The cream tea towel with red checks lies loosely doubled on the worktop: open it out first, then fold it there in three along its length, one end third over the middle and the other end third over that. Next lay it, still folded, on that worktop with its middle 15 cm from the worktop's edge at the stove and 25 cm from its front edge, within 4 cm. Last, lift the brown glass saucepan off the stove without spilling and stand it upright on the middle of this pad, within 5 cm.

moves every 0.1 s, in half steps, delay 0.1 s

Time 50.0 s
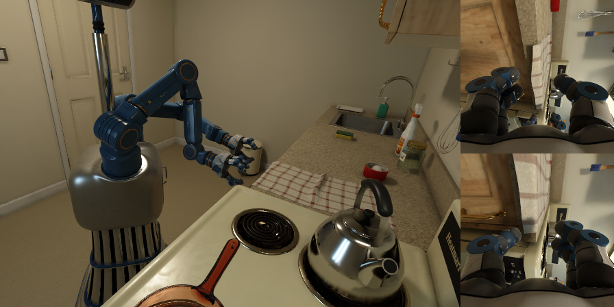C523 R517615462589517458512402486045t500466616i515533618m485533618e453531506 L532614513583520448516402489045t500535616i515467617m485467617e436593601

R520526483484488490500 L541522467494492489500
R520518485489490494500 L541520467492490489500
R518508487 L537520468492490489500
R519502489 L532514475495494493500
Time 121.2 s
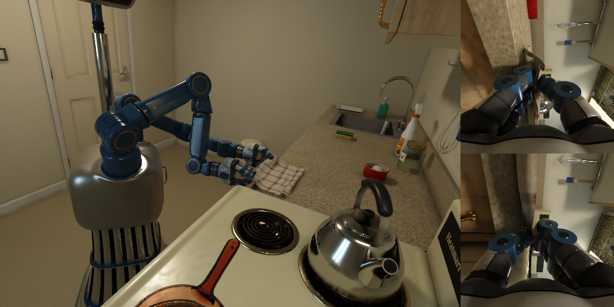C523 R524612455594496465497400501000t500487616i515508620m485510620e468540498 L549612500589496455497400502000t500509616i515490620m485488621e445616578

Rt500506499 Lt500498499
Rt500501499m500497499
Ri499501501
Rt500505498i499500500m501500500 Li499500500
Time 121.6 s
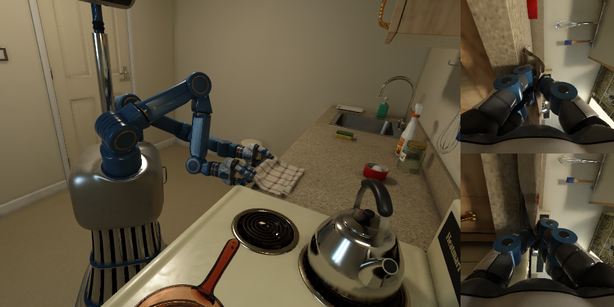C523 R524612455594496465497400501000t500489618i516508620m485508620e468540498 L549612500589496455497400502000t500508617i516490620m485489621e445616578

Rt500509496i499497499m500497499 Lm500502499
Rt500512493i499493497m500494497 Lt500493497i500503499m500504499
Rt500512492i499492496m500492496 Lt500490494i500507497m500507497
Lt500488492i500509495m500509495
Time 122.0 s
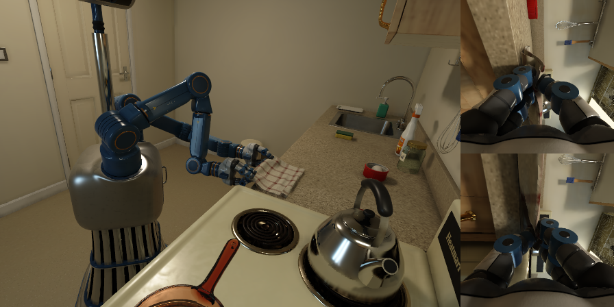C523 R524612455594496465497400501000t500491617i517508620m484509620e468540498 L549612500589496455497400502000t500508617i515490620m485490621e445616578

R500502500 L500502500m500510495e502498502
R500506500 L500504500e502496502
R498506498 L500506500e502496502
R498504498 L500506500e502494502
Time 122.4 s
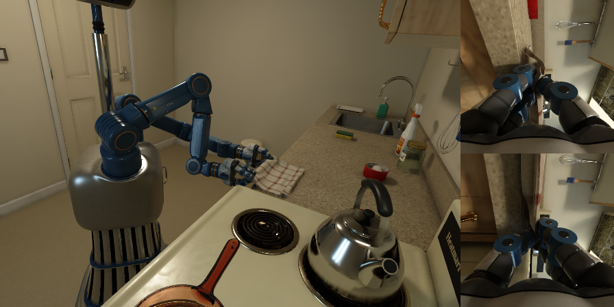C523 R524613456594496465497400501000t500492616i517507619m484509620e468541498 L549613500589496455497400502000t500506616i517490620m483491620e445616578

R500506500 L498506500e502496502
R500506500 L500504500e500496502
R500506500 L500506500e500496502
R500504500 L500506500e500496502
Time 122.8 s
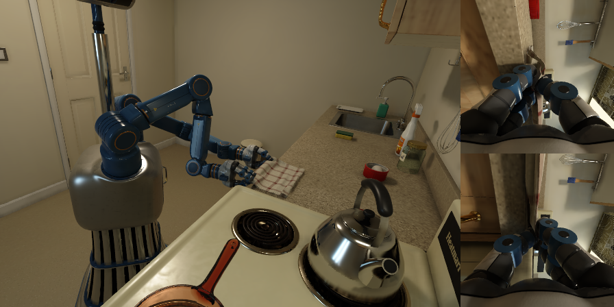C523 R524614455594496465497400501000t500492616i517507619m484509620e469542498 L549614500589496455497400502000t500506616i517490620m483491620e446615579

R498504500 L500506500
R498506500 L500504500
L500506500e500500500
R500502498 L500506500e502494502
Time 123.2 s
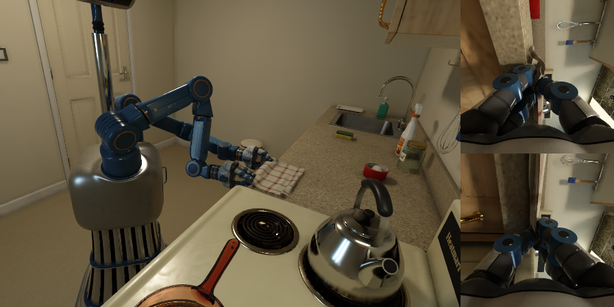C523 R524616456594496465497400501000t500492616i517507619m484509620e469544498 L549615500589496455497400502000t500506616i517490620m483492620e446615578

R500502498 L500506500e504492501
R500504500 L500508500e502494502
L500508500e502498500
R500502498 L500508500e500502500
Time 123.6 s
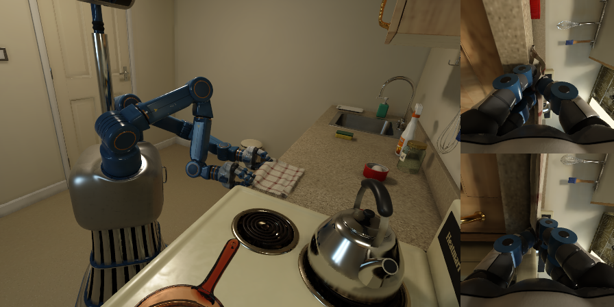C523 R524616456594496465497400501000t500492616i517507619m484509620e469545499 L549616500589496455497400502000t500506616i517491620m483492619e446614579

R500504498 L500506500e500502498
Le500502498
hold
hold
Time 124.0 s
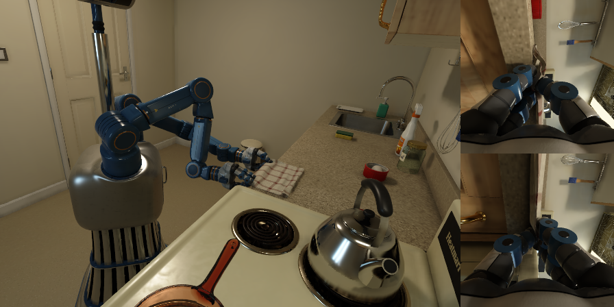C523 R524617456594496465497400501000t500492616i517507619m484509620e470545499 L548617500589496455497400502000t500506616i517491620m482492620e446614579

R500500500
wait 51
R498498500 L500498500
R496488503503500508500 L496486503503500506500
R493474505506500515500 L495474505506500513500
R489462508507500521500 L493462507509500521500
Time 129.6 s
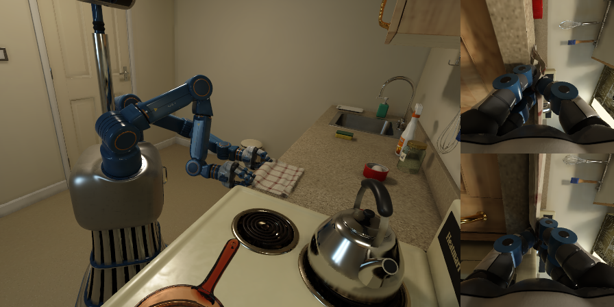C523 R524616456594499465499400500000t500492616i517507619m484509620e469543498 L548616500589498455499400501000t500506616i517491620m482492620e447611580

R489456508510500525500 L491454507512500524500
R489452506510502527500 L489450508514500526500
R488450504511502529500 L489450506515500528500t500490494
R489450506510500527500 L491452505515500528500
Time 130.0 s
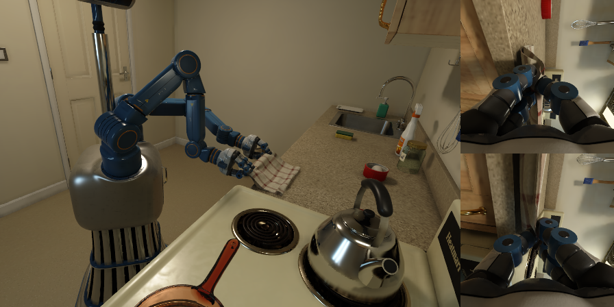C523 R521605458591521465520402493000t500492616i517507619m483508620e458521489 L546605502587520456518402491000t500506616i517490620m482492620e452583585

R490454504510500525500 L491454505514500524500
R494466503507500519500 L493462505509502521500
R496476503504500514500 L497474505506500515500i498509496
R498488502503500508500 L499486504
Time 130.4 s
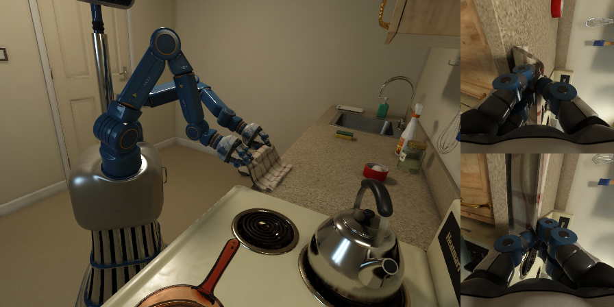C523 R519596459586538467536408487000t500492616i517507619m483508620e444505474 L544596503582538458534408483000t500505616i517490620m482491620e451554581

hold
hold
hold
R498498498
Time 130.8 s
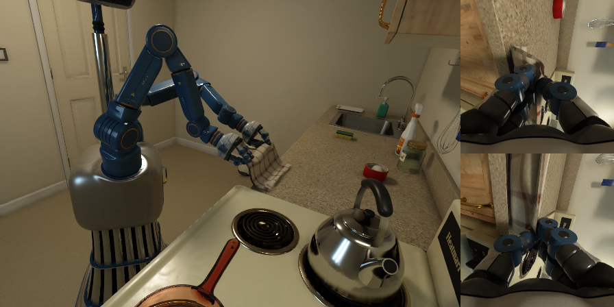C523 R519596459585541468538409485000t500492616i517507619m483508620e441503472 L544595503582540458536408482000t500506616i517491620m482491620e450549580

hold
hold
hold
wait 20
R494486503501502504500 L494486503503502504500
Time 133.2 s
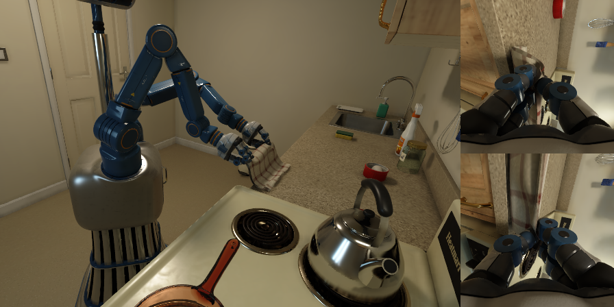C523 R519595459585540468538409485000t500492616i517507619m483508620e441503471 L544595503582540458536408482000t500506616i517491620m482491620e450549580

R487472506503504508500 L487472508503504508500
R481460507504504512500 L481460509505504507500
R477456510504504514500 L479458511505504509500
R478466512506504511500 L480466513505504509500
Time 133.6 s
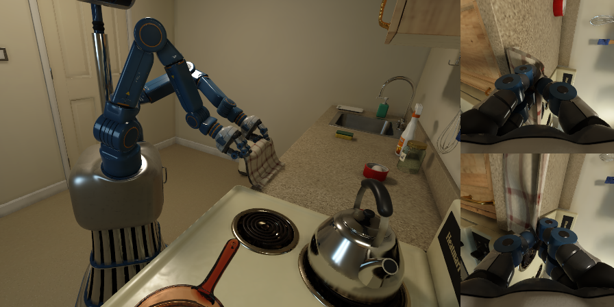C523 R516589460582547466543412482000t500492616i518507619m483508620e434499466 L541589505578545458540411479000t500506616i517491620m482491620e447540578

R479482511505506509500 L478478514503504508500
R483500511 L482498513503504506500
R487512508500502502500e497502523 L487512510500504502500
R494512503e499502522 L495512505
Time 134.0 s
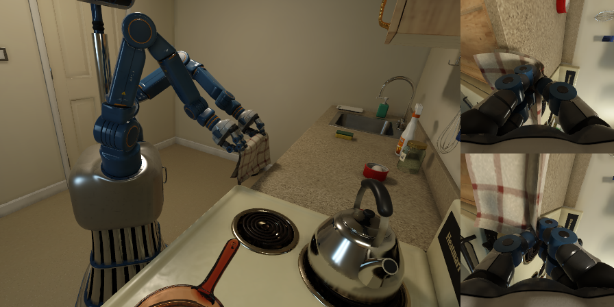C523 R512586463578552466548415478000t500492616i518507619m483508620e428496460 L537586507575550457543413475000t500506616i517491620m482491620e441528574

R498504500e501502508
R497500496500502500500e502500500
hold
L498500502
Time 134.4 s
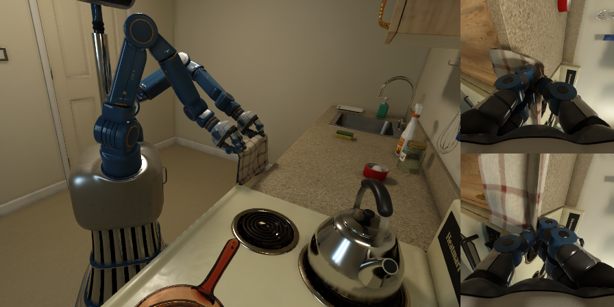C523 R512587463577553465548415478000t500492616i518507619m483508620e428496463 L537587507575550456543413475000t500506616i517491620m482491620e441530576

hold
hold
hold
hold
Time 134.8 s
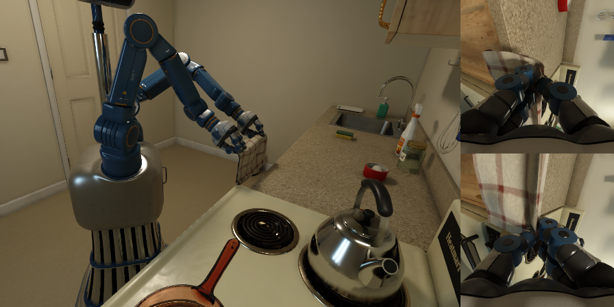C523 R512587463577553465548415478000t500492616i518507619m483508620e428496463 L537587507575550456543413475000t500506616i517491620m482491620e441530576

hold
hold
hold
hold
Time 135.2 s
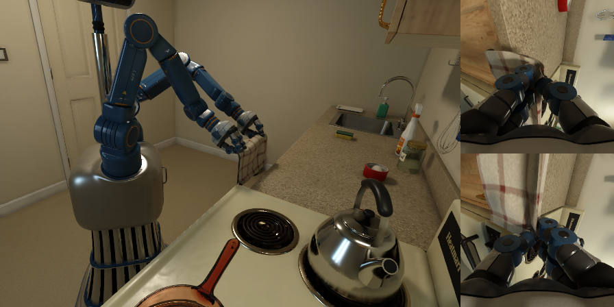C523 R512587463577553465548415478000t500492616i518507619m483508620e428496463 L537587507575550456543413475000t500506616i517491620m482491620e441530576

hold
hold
hold
hold
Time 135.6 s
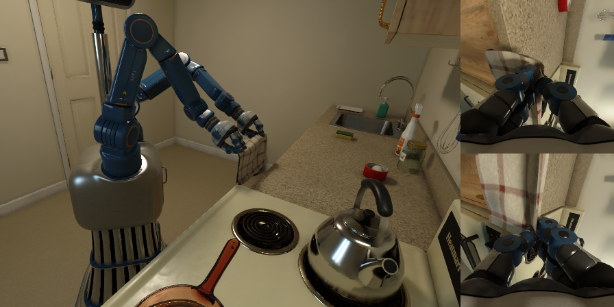C523 R512587463577553465548415478000t500492616i518507619m483508620e428496463 L537587507575550456543413475000t500506616i517491620m482491620e441530576

hold
hold
hold
hold
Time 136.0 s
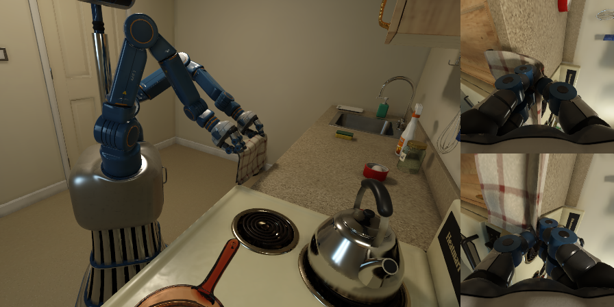C523 R512587463577553465548415478000t500492616i518507619m483508620e428496463 L537587507575550456543413475000t500506616i517491620m482491620e441530576

hold
hold
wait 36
R513502494500498500500 L513504494500498500500
R528508485500496502500 L528508485500496500500
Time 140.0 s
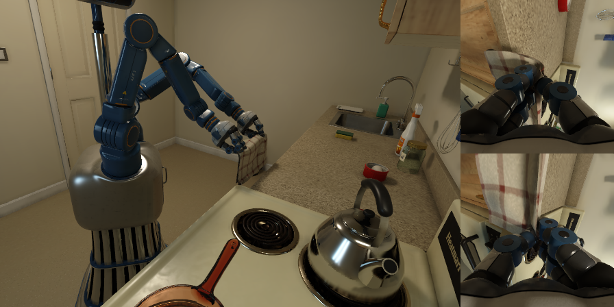C523 R512587463577553465548415478000t500492616i518507619m483508620e428496463 L537587507575550456543413475000t500506616i517491620m482491620e441530576

R541514479500494502500 L541514479500494500500
R549516474500492502500 L549516476500492500500
R551516474500492502500 L551516476500494498500
R552518472500494500500 L551518474500496498500
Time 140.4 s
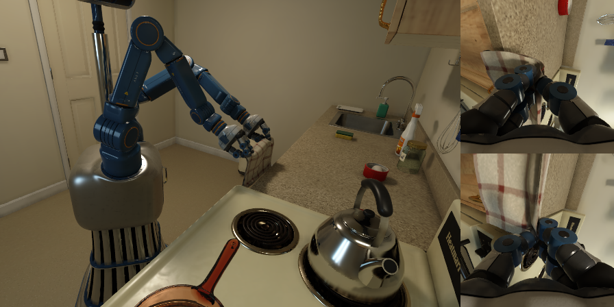C523 R520590459578554468550416480000t500492616i518507619m483508620e434498464 L545590503576550459544413477000t500506616i517491620m482491620e447533569

R552522472 L551520474499496496500
R550524472 L550522472499498494500
R548524472 L548524472497498494500
R548524470 L548524472497498494500
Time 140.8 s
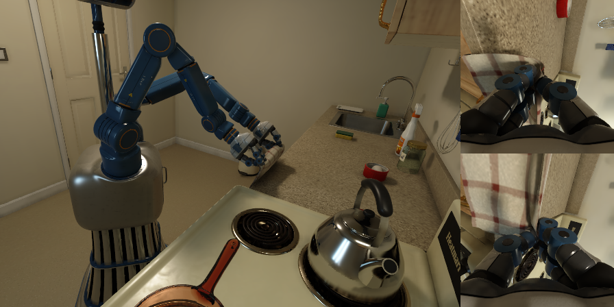C523 R530594454579554470550416481000t500492616i518507619m483508620e444503466 L555594498578548460543412479000t500506616i517491620m482491620e455541560

R548524470500498500500 L548524472497500494500
R548526472 L548524472497500494500
R548526472 L549526474
R546526473 L547528475497500496500
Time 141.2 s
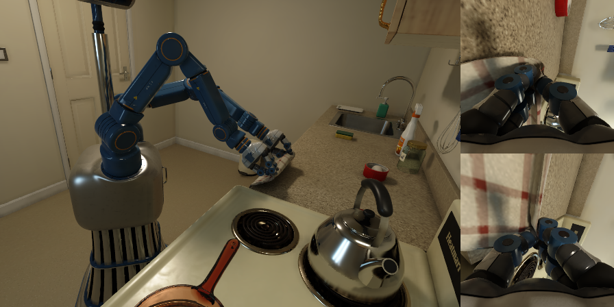C523 R543601447579554470551416481000t500492616i518507619m483508620e454509465 L568601491580544460539410481000t500506616i517491620m482491620e461552551

R546528471500500498500 L547528475
R542526473 L545526479499498496500
R533522479 L538510482
R522514484 L524510486
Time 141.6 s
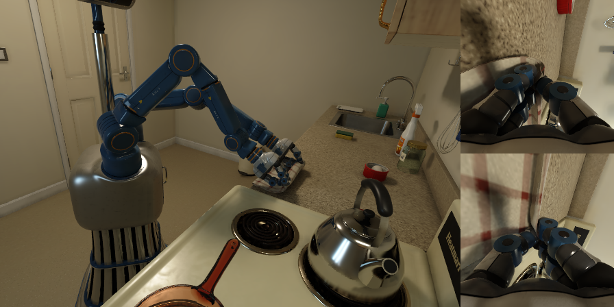C523 R553607441579553470550415481000t500492616i518507619m483508620e463516464 L578607485581541459537409482000t500506616i517491620m482491620e464560530

R511506492500500498500 L511502492500500498500
hold
hold
hold
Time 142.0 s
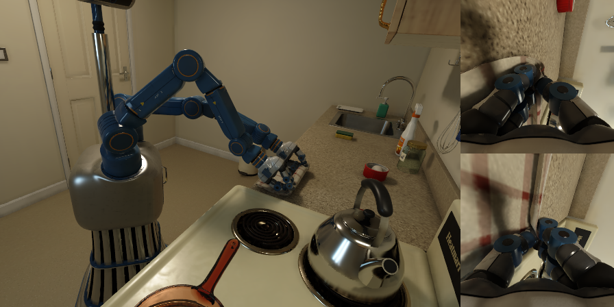C523 R556609439579553470549415481000t500492616i518507619m483508620e466519463 L581609483582540459536409482000t500506616i517491620m482491620e464567522

hold
hold
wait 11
Rt500509494i498494497m502493496 L500502500497500496500t500492494i498507496m503508496
Rt500499498i498503500m502502500 L498502500497500492500t500503499i498498499m503499499e510506537
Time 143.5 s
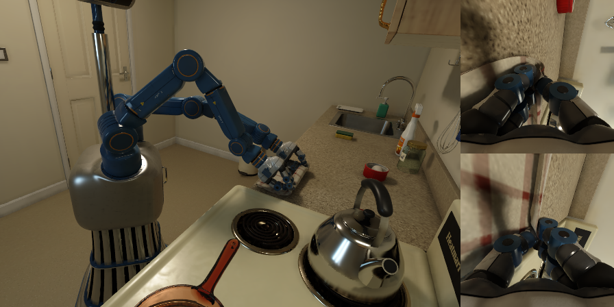C523 R556609439580553470549415481000t500492616i518507619m483508620e466519463 L581609483582540459536408482000t500506616i517491620m482491620e464567523

R500498500t500482502i498518501m502517500 L498504500497500492500t500518501i498484499m503484500e508514549
Rt500476500i497524499m502523498 L498498498495500493500t500526501i498477498m503478499
R502496500t500478500i498524497m501522498 L497498494495502493500t500527500i498475498m502475497
R502496500t500483498i499518497m500515499 L499504496497502492500t500518500i499476498m501477497
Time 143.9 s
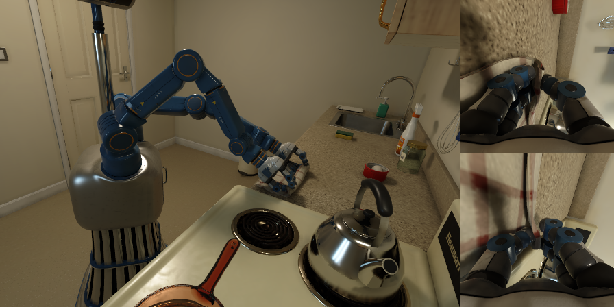C523 R557608439580552470549415482011t500482617i516515620m485516619e466519462 L581608483584534458531406485009t500517617i516486618m484485619e465569532

R508502499t500484498m500510499 L506510497497500492500t500509499i499478498m500479496
R514504496t500486498 L510514496495500493500i499480498m500480497
R513506494t500488499 L512518496495502493500i499482498m500482498
R513506494t500491500 L511520494495500493500i499484499m500484499
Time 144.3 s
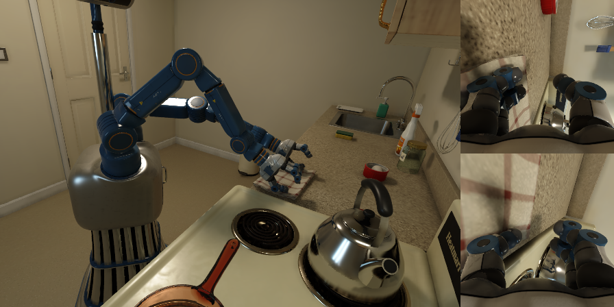C523 R558606438580553470549415481043t500466615i515531617m485531618e466519462 L581604483586528457525404488041t500534616i515470615m485470615e466574538

R515506494 L513520494496500490500i500487500m501486500
R517504491t500496501 L513520494495502491500m500489501
R519504491t500499501 L515520492495502491500i500493501
R519502491t500501501 L519518491494500489500i500496502m501495502
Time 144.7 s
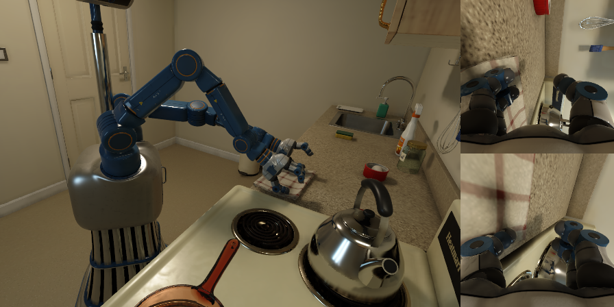C523 R560605437579553470550415481051t500459614i515533617m485533617e467520462 L582602482587523457520403490051t500534616i515460615m485461615e466578538

R519500493t500502501 L519516489494500487500i500498502m501498502
R519498493t500503501 L519514489494502487500i500501502m501500502
R517498493t500504501 L519512489494502489500i500502502m500502502
R517496493t500505501 L517506489i500503501m500502501
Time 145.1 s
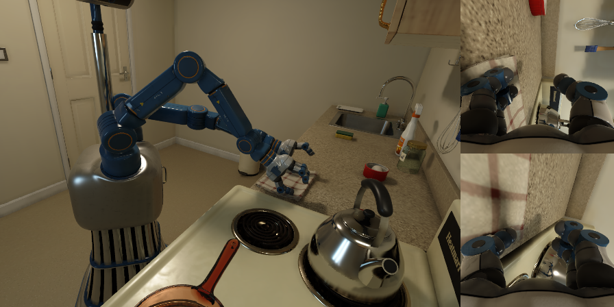C523 R563605435579553470549415481050t500460616i515533617m485533617e468521462 L584602482588518457516402492052t500534616i515459617m485459617e466583536

R508488497t500504500 L511498492i500503501m500503501
R498478502 L503484495i500503500m500503500
R491466505 L494470501i500504500m500503500
R487462506 L490464504i500504499m500504499
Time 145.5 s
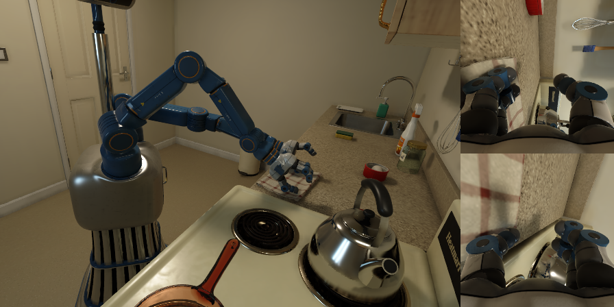C523 R565602434579553470549415482046t500465616i515533617m485533617e467520462 L585601481588515456514401494049t500534616i515463618m485463618e466584534

R489470506 L490470504
R494478503 L492480501
L496490501
R498496500
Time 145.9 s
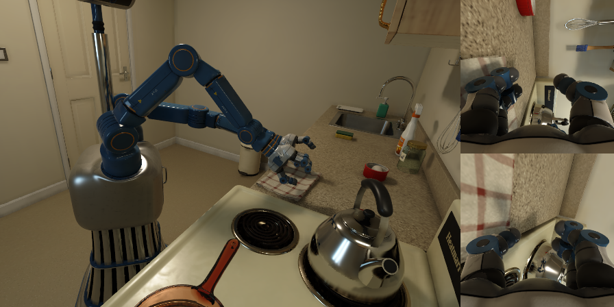C523 R563595436580553470549415482045t500465616i515533617m485533617e463516464 L583595482589514456513401494045t500534616i515466618m485466618e466582540

hold
hold
R499498504506504501500t500497500i500503500m500503500 L487498510e500512528
R497496509512512502500t500492500i500509500m500508500 L475496522500500502500e497520557
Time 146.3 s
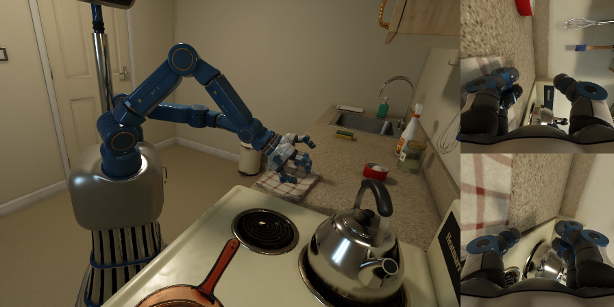C523 R563595436580553470549415482045t500465616i515533617m485533617e462516464 L583595482589514456512401494045t500534616i515466617m485466617e466582540

R494492513517518503500t500487500i500514500m500514500 L461492536503500504500
R493490519523524505500t500483500i500518500m500518500 L448490545503502506500
R489488522529532506500t500481500i500519500m500520500 L438488556503502506500
R490480528533536505500t500480500i500519500m500518500 L427488564503504508500
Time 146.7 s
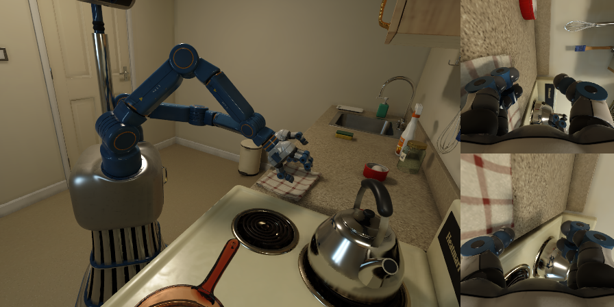C523 R562594438574559467548420464066t500455616i515544618m485543618e461518475 L575593489588517456515401493045t500534616i515466617m485466617e464584557

R493474535537538504500t500480499i500520499m500520499 L422488569503504508500
R491478532539540506500t500485499i500516499m500516499 L422488569505502507500
R488482528539542506500 L421488567505504509500
R488484528540542508500 L422490569505506509500
